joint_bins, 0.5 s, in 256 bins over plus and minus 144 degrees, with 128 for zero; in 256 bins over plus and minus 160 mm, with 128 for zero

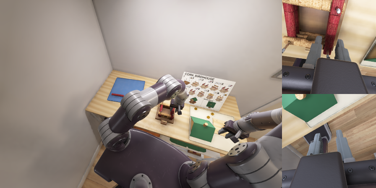R joints 28 28 14 111 0 27 -17, 380 -362 236, 0 0 -100, -20 -98 0, 30. L joints -30 48 31 66 0 35 39, 466 -45 131, 0 0 -100, 16 -99 0, 30. Torso joints 879. Base. Head 26 55. Camera 9 29 895, 52 26 -82, 44 -90 0

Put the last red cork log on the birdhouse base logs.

128 128 128 128 128 128 128 82 139 119 132 138 128 123 105 90 128 128 128 128 128 128
